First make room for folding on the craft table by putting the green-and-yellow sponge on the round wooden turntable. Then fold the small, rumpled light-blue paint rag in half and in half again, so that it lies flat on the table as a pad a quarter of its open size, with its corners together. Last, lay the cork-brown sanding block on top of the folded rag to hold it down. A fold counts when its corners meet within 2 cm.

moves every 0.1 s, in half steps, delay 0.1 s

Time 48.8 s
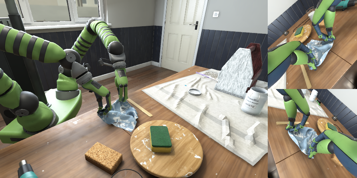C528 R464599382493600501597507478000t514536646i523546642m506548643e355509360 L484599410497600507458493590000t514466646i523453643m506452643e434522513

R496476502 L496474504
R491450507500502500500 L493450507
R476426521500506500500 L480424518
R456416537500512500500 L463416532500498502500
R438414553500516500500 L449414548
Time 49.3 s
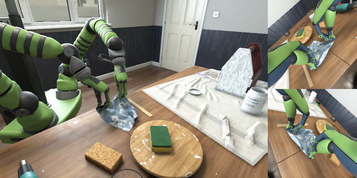C528 R462592383493600502597507477000t514536646i523546642m506548643e352510359 L483593411497600506458493590000t514466646i523453643m506452643e432520515

R423416565500520500500 L438416559502496502500
R416420572500522502500 L433420564502496500500
R414420574500522502500 L431420566502494500500
R414422572500522502500 L431424564
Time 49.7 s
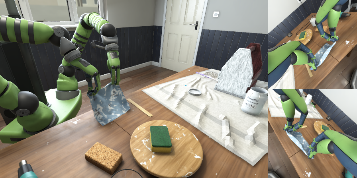C528 R450578393494600503594507467000t514536646i523546642m506548643e343513357 L474578420496600507456492590000t514466646i523453643m506452643e421513523

R415428570500522502500e485506496 L433428562500496502500
R423454563500520502500 L438454557500496502500
R436484556500518502500 L449484550
R453530544 L460528537
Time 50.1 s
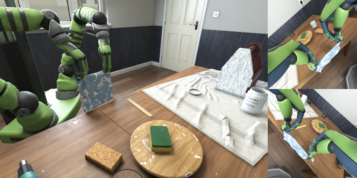C528 R436566405494600504589507455000t514536646i523546642m506548644e339514357 L462566431496600507454492588000t514466646i523453643m506452643e406508533

R469564530 L473564527
R482592518500502502500 L484592518
R491604507 L493604509
R503598494 L506596495
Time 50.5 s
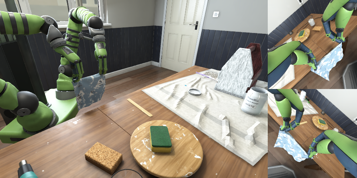C528 R430574411493600504586508450000t514536646i523546642m506548644e338514357 L457575436496600507453492588000t514466646i523453643m506452643e400506537

R518582480 L518582480
R534562464 L532562464
R545546451 L545548451
R555534437 L555534439
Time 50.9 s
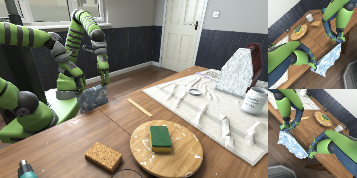C528 R432589409493600504586508450000t514536646i523546642m506548644e340513358 L459590434495600507453491588000t514466646i523453643m506452643e407508534

R561526431 L563528432
R564522428 L566522428e577536437
R566518428 L566520426e573538435
R566514428 L566514428e567540436
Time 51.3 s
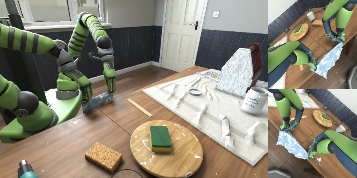C528 R442595397492600504586509450000t514536646i523546642m506548644e344511360 L470595422495600507453491588000t514466646i523453643m506452643e420513524

R564506428 L564506430500500498500e559540435
R562500428 L562500430
R562494428 L562496430
R564494430 L562494430
